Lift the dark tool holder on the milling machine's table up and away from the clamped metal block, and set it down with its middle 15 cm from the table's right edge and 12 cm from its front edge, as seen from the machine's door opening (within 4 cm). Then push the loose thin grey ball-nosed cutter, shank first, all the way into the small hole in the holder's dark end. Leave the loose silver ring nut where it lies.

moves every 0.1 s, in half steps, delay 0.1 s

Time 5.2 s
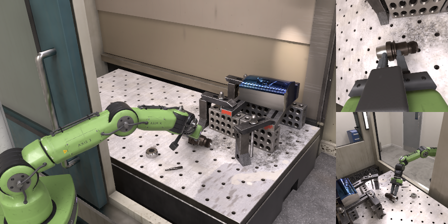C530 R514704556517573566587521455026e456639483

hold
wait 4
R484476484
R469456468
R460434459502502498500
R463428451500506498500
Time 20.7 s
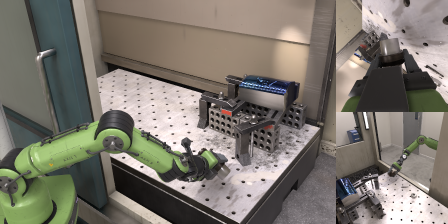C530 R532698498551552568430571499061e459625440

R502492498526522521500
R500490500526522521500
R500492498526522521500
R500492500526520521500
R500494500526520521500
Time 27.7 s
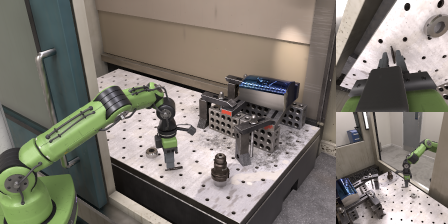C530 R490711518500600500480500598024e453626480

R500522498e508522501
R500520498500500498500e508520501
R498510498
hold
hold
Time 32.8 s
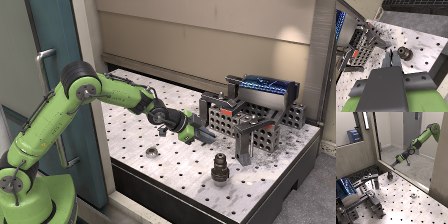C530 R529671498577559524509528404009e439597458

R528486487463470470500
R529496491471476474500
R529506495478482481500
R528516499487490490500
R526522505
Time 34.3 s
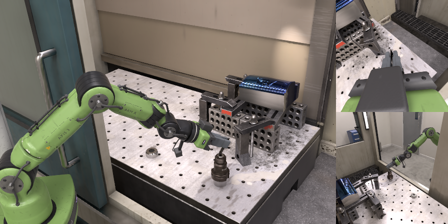C530 R539676498582550527531500405009e446604459

R500502498500500498500
R498500498501500494500
R496498498503500490500
R494496497506500485500
R493494495506500479500
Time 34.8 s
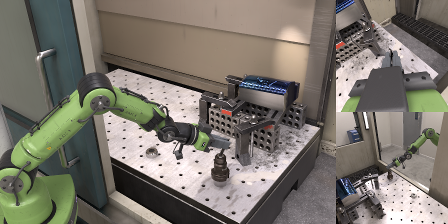C530 R539676498586544528531500405009e447606459

R491494495509500473500
R489496495510500469500e519526492
R487496494512500467500
R487496494512500467500
R487496494510500469500
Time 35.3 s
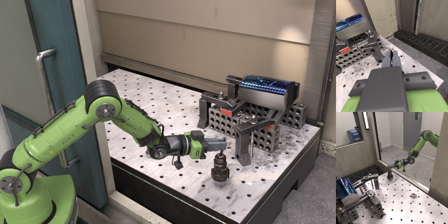C530 R536676497594517530531500405009e452612458

R487500494509500473500
R488502497506500479500
R490500497504500486500
R494498497503500492500
hold
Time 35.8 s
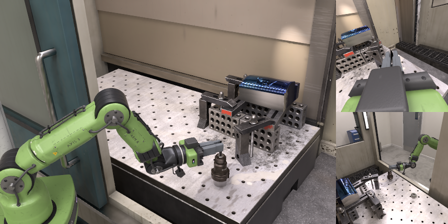C530 R534676497595500530530500405009e455618461

hold
hold
R498504498
R498510498
R498514498
R498516498
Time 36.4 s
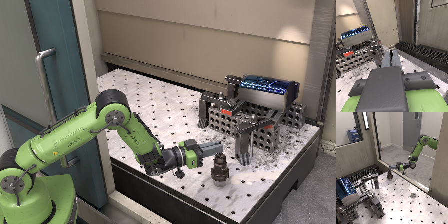C530 R534678497595500531531500405009e456620462

R498516498
R498514498
hold
hold
hold
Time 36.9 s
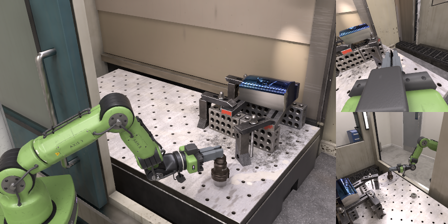C530 R534682497595499530530500405009e457623464

R496500498500500500521
hold
hold
R498496498
hold
hold
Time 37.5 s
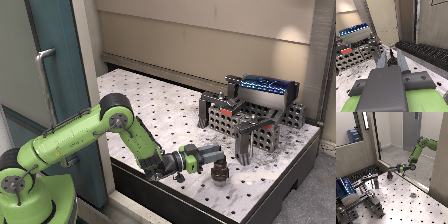C530 R534682497595500530530500405030e457623464

R487492492
R465482486
R446472480497500506500
R436464477496500516500
R438464479493500523500e465424421
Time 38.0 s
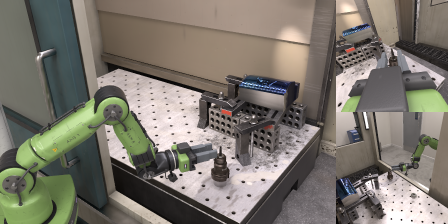C530 R525678494595505530530500405030e452613463

R450466482491500525500e460428431
R462466484491500523500e447430470
R463468486491500525500
R461468485491500527500
R465472486493500523500
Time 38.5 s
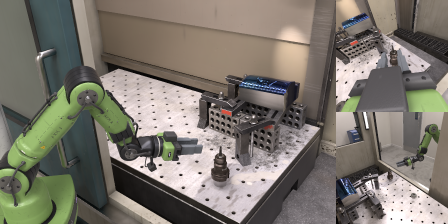C530 R514670490591529530531500405030e437595454

R473480489496500518500
R485488492497502510500
hold
R498498500500500502500
hold
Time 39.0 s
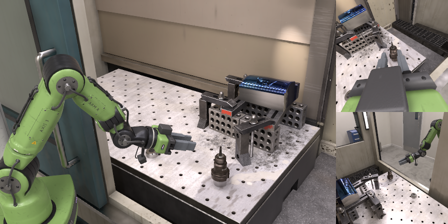C530 R510667489588537528530500405030e430590453

hold
hold
R498496498
hold
hold
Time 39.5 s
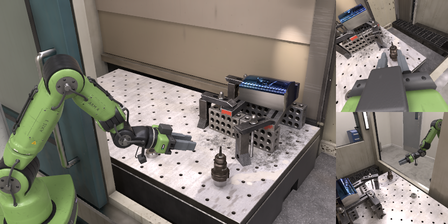C530 R510667489588538528530500405030e430590453

hold
hold
hold
hold
hold
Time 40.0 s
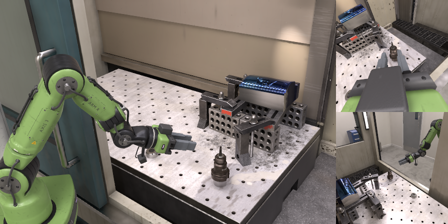C530 R510667489588538528530500405030e430590453

done
